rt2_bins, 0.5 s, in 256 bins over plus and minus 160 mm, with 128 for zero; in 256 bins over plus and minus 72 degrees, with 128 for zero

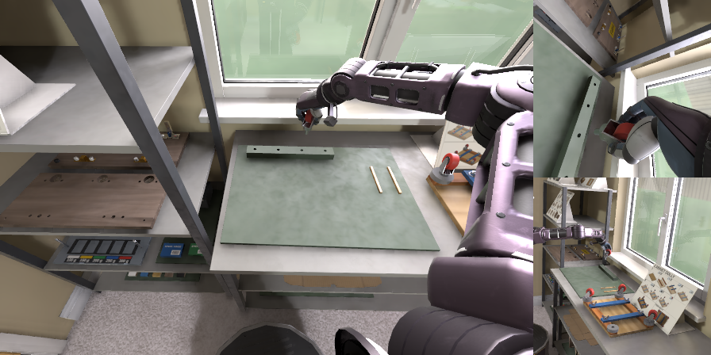R 620 -285 190, 28 -32 -91, 74 68 -1, 22, tips 13 20 104, 18 56 106, 3 55 105, -10 51 102, -23 50 92. Base. Head -15 49. Camera 127 -23 557, 63 -17 -75, -26 -97 0

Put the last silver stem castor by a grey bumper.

0 128 128 128 128 128 128 231 128 128 128 128 128 128 128 128 128 128 128 128 128 128 128 131 96 119 128 128
